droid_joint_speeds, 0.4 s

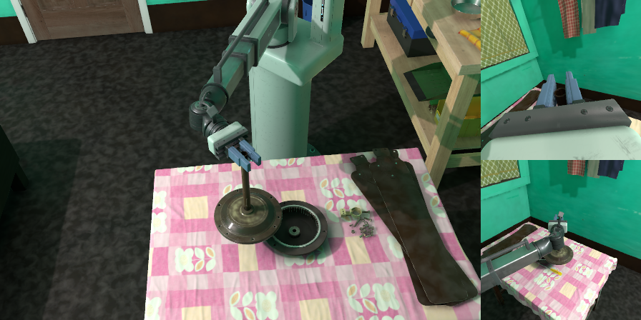R joints -23 97 66 154 -95 55 -82, 751 499 361, 20 98 0, 98 -20 0, 21. Camera 1347 1048 1252, -48 -48 -74, -66 75 -5

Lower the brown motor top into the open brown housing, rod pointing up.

[-0.25, 0.01, -0.023, -0.026, -0.06, -0.25, 0.04, 1.00]
